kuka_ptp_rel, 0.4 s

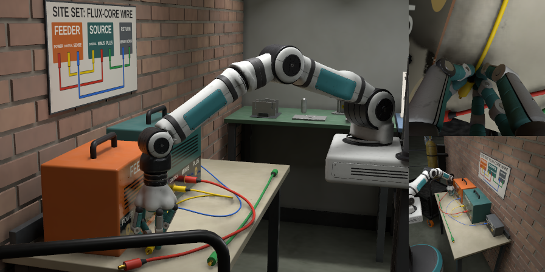R joints -45 61 61 1 58 -113, 553 490 819, 0 1 -100, -92 38 0, 5, tips 0 -18 146, 11 -4 146, 2 1 148, -4 9 151, -17 -14 143. Torso joints 647. Base. Camera 58 1760 1359, 27 -94 -20, -96 -28 1

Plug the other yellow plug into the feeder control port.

PTP_REL {A1 -0.01, A2 -1.50, A3 0.79, A4 0.03, A5 0.62, A6 0.24}
GRIP(37.5)
